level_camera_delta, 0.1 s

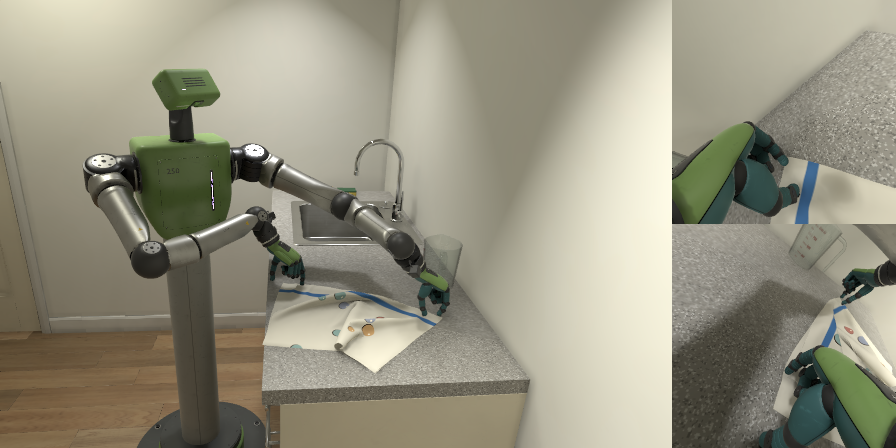R -124 684 1294, -6 100 2, 99 6 -15, 55, tips 15 -1 124, 15 94 125, 6 44 74, -10 40 66, -22 39 60. L 300 679 1124, 0 100 0, -100 0 -6, 15, tips 15 -26 125, 15 -67 125, 6 -44 74, -10 -40 66, -21 -39 59. Camera 701, 2 36 93, 100 -4 0

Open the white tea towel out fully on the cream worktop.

R498504500500500502498t500499500i500495501m500500500r500500500l500500500 L500509501500500500499t500500500i500500499m500500500r500500499l500500500
